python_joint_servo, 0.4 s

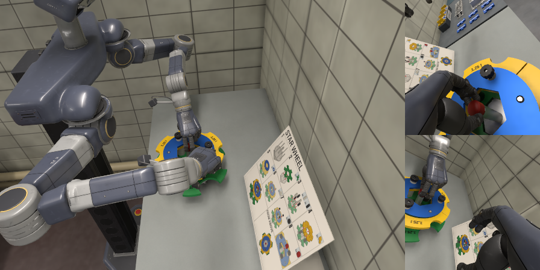R joints 99 97 -86 106 141 -65 -64, 372 -299 314, 10 19 -98, 46 86 21, 63, tips 15 8 124, 23 86 125, 7 85 125, -10 40 66, -21 39 60. L joints 32 71 -98 120 59 -56 17, 315 -39 170, 1 0 -100, -26 97 0, 19, tips 16 -31 124, 25 -64 125, 6 -65 125, -10 -43 56, -22 -42 51. Torso joints 691. Base. Camera 396 -831 974, -2 72 -69, 100 -4 -7
right.servo_j([1.720, 1.697, -1.508, 1.851, 2.455, -1.128, -1.108])
right.gripper.move(0.063)
right.move_thumb(0.015, 0.008, 0.124)
right.move_index(0.023, 0.086, 0.125)
right.move_middle(0.007, 0.085, 0.125)
right.move_ring(-0.010, 0.040, 0.066)
right.move_little(-0.021, 0.039, 0.060)
left.servo_j([0.550, 1.246, -1.719, 2.094, 1.030, -0.983, 0.301])
left.gripper.move(0.019)
left.move_thumb(0.016, -0.031, 0.124)
left.move_index(0.025, -0.064, 0.125)
left.move_middle(0.006, -0.065, 0.125)
left.move_ring(-0.010, -0.043, 0.056)
left.move_little(-0.022, -0.042, 0.051)
torso.move(0.691)
base.move(0.000, 0.000, 0.000)

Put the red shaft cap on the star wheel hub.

right.servo_j([1.719, 1.698, -1.508, 1.849, 2.455, -1.128, -1.108])
right.gripper.move(0.062)
right.move_thumb(0.015, 0.007, 0.124)
right.move_index(0.023, 0.085, 0.125)
right.move_middle(0.006, 0.086, 0.125)
left.servo_j([0.558, 1.232, -1.759, 2.081, 1.001, -0.952, 0.298])
left.gripper.move(0.002)
left.move_thumb(0.020, -0.068, 0.106)
left.move_index(0.021, -0.044, 0.117)
left.move_middle(0.006, -0.047, 0.117)
left.move_ring(-0.011, -0.043, 0.056)
left.move_little(-0.021, -0.041, 0.051)
